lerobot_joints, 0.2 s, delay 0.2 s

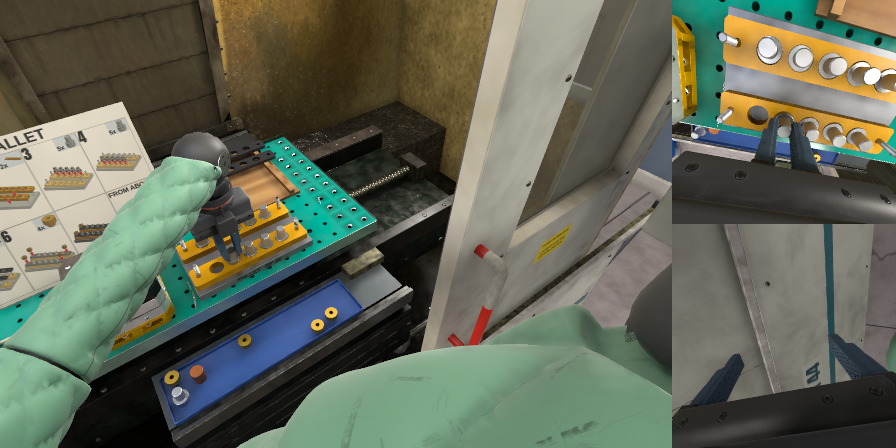R joints -28 53 -54 113 -69 -50 16, 240 -275 725, 81 8 -58, -57 -10 -81, 110. L joints 37 50 -50 107 59 -94 49, 695 317 1008, 0 0 -100, 8 -100 0, 16. Torso joints 930. Base. Camera 135 370 1568, 64 -32 -70, -49 -87 -4
{"right_j1.pos": -28.3, "right_j2.pos": 52.6, "right_j3.pos": -54.3, "right_j4.pos": 113.1, "right_j5.pos": -68.6, "right_j6.pos": -50.4, "right_j7.pos": 16.3, "right_grip.pos": 100, "left_j1.pos": 36.8, "left_j2.pos": 50.4, "left_j3.pos": -49.6, "left_j4.pos": 107.3, "left_j5.pos": 58.9, "left_j6.pos": -94.2, "left_j7.pos": 48.8, "left_grip.pos": 15, "t1.pos": 930.5, "forward.pos": 0.0, "left.pos": 0.0, "turn_left.pos": 0.0}

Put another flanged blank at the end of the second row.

{"right_j1.pos": -28.3, "right_j2.pos": 52.6, "right_j3.pos": -54.3, "right_j4.pos": 113.1, "right_j5.pos": -68.6, "right_j6.pos": -50.4, "right_j7.pos": 16.3, "right_grip.pos": 100, "left_j1.pos": 36.7, "left_j2.pos": 50.2, "left_j3.pos": -49.7, "left_j4.pos": 106.9, "left_j5.pos": 58.6, "left_j6.pos": -94.0, "left_j7.pos": 48.7, "left_grip.pos": 29, "t1.pos": 930.5, "forward.pos": 0.0, "left.pos": 0.0, "turn_left.pos": 0.0}
